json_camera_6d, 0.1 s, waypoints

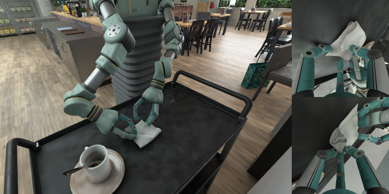R -56 150 558, 78 54 30, 60 -54 -59, 1, tips 0 -7 148, 9 6 148, -7 5 148. L -4 103 620, -33 94 2, 50 19 -85, 53, tips 0 35 146, 29 -17 146, -30 -18 146. Camera 1279, -2 -82 -57
{"right": {"position": [-0.056, 0.150, 0.558], "rotation": [0.161, -0.645, 0.747, 0.600, -0.537, -0.593], "gripper": 0.001, "thumb": [0.000, -0.007, 0.148], "index": [0.009, 0.006, 0.148], "middle": [-0.007, 0.005, 0.148]}, "left": {"position": [-0.004, 0.103, 0.620], "rotation": [0.801, 0.269, 0.534, 0.498, 0.194, -0.845], "gripper": 0.053, "thumb": [0.000, 0.035, 0.146], "index": [0.029, -0.017, 0.146], "middle": [-0.030, -0.018, 0.146]}}

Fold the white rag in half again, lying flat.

{"right": {"position": [-0.055, 0.150, 0.558], "rotation": [0.266, -0.635, 0.725, 0.577, -0.497, -0.648], "gripper": 0.038, "thumb": [0.000, 0.021, 0.128], "index": [-0.025, -0.014, 0.119], "middle": [0.027, -0.016, 0.118]}, "left": {"position": [-0.004, 0.104, 0.621], "rotation": [0.801, 0.269, 0.534, 0.499, 0.193, -0.845], "gripper": 0.057, "thumb": [0.000, 0.035, 0.146], "index": [0.035, -0.020, 0.148], "middle": [-0.031, -0.018, 0.146]}}
